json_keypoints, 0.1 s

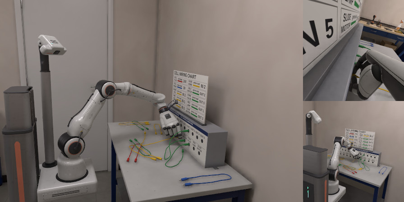R 731 17 49, 36 -7 -93, -18 -98 0, 0, tips 20 52 154, 26 80 157, 9 64 89, -15 62 79, -32 60 72. Base. Camera 37 -1193 573, 37 91 -20, 93 -37 4
{"arm": {"points": [688.0, 25.7, 160.3, 733.0, 27.3, 48.6, 729.3, 7.6, 48.6], "thumb": [19.9, 51.6, 154.1], "index": [26.4, 80.4, 157.4], "middle": [9.3, 64.5, 88.6], "ring": [-14.5, 61.8, 78.9], "little": [-31.6, 59.9, 71.6]}, "base": [0.0, 0.0, 0.000]}

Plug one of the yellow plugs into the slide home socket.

{"arm": {"points": [677.3, 25.3, 159.5, 722.1, 32.4, 47.6, 717.7, 5.1, 47.5], "thumb": [20.9, 44.6, 155.1], "index": [25.4, 88.4, 157.5], "middle": [9.3, 63.5, 92.6], "ring": [-14.5, 60.8, 80.9], "little": [-31.6, 58.9, 73.6]}}
